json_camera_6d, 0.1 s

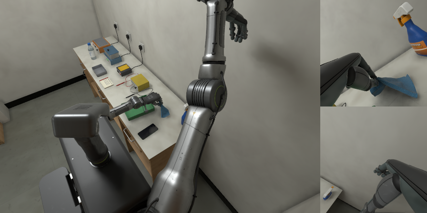R 270 -276 789, 3 67 74, 83 -43 36, 114, tips 18 -13 147, 25 124 148, 5 125 149, -15 125 145, -33 123 122. L 6 -24 1520, 45 35 82, -69 72 7, 0, tips 17 -48 149, 19 -64 150, 8 -54 74, -12 -51 67, -26 -50 60. Camera 2038, -3 -67 -74
{"right": {"position": [0.270, -0.276, 0.789], "rotation": [-0.560, -0.604, 0.568, 0.828, -0.433, 0.357], "gripper": 0.114, "thumb": [0.018, -0.013, 0.147], "index": [0.025, 0.124, 0.148], "middle": [0.005, 0.125, 0.149], "ring": [-0.015, 0.125, 0.145], "little": [-0.033, 0.123, 0.122]}, "left": {"position": [0.006, -0.024, 1.520], "rotation": [0.564, 0.601, -0.565, -0.693, 0.717, 0.071], "gripper": 0.000, "thumb": [0.017, -0.048, 0.149], "index": [0.019, -0.064, 0.150], "middle": [0.008, -0.054, 0.074], "ring": [-0.012, -0.051, 0.067], "little": [-0.026, -0.050, 0.060]}}

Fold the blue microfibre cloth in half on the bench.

{"right": {"position": [0.271, -0.276, 0.788], "rotation": [-0.560, -0.604, 0.568, 0.828, -0.433, 0.356], "gripper": 0.114, "thumb": [0.018, -0.013, 0.147], "index": [0.025, 0.124, 0.148], "middle": [0.005, 0.125, 0.149], "ring": [-0.015, 0.125, 0.145], "little": [-0.033, 0.123, 0.122]}, "left": {"position": [0.004, -0.029, 1.522], "rotation": [0.564, 0.602, -0.565, -0.698, 0.713, 0.063], "gripper": 0.000, "thumb": [0.023, -0.088, 0.130], "index": [0.028, -0.024, 0.129], "middle": [0.008, -0.053, 0.075], "ring": [-0.013, -0.051, 0.066], "little": [-0.025, -0.049, 0.061]}}
